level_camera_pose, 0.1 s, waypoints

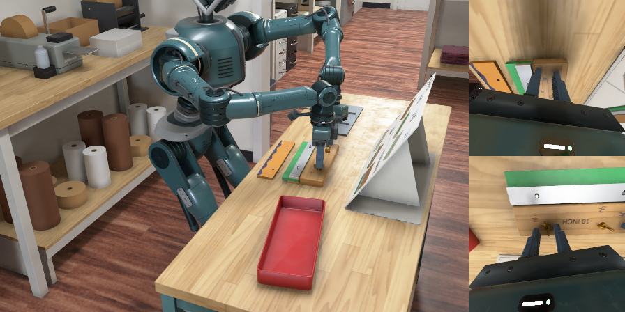R 230 707 1320, 0 100 0, 17 0 99, 28. L 275 721 1482, -8 98 -19, 81 -5 -59, 23. Base. Camera 760, -1 46 89, 100 3 0
R558677580500600500517500599028 L569680621492598481581495441023 B500500500

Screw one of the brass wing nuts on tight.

R558678580500600500511500599028 L569682621492598481581495441023
